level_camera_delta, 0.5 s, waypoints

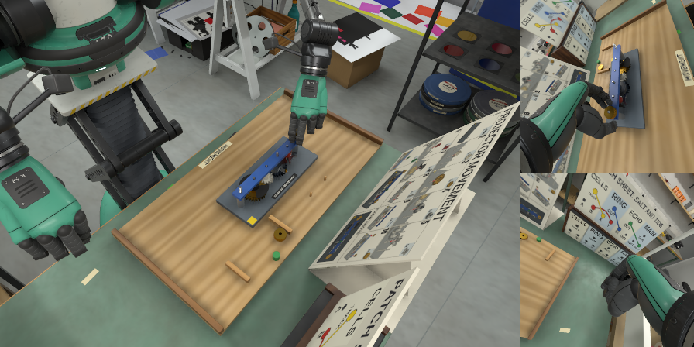R -243 460 243, 0 100 0, 71 0 -70, 0, tips 21 44 80, 17 48 124, 6 44 75, -10 40 66, -22 38 60. L 96 627 615, 0 100 1, 19 -1 98, 34, tips 15 -22 124, 23 -71 125, 6 -71 125, -10 -41 65, -21 -39 59. Base. Camera 724, 1 79 61, 100 -1 0

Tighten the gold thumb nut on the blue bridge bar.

R500501500t500500500i500500500m500500500r500500500l500500501 L499500499499409500499t500500500i500500500m500500500r500501500l500500501 B500500500
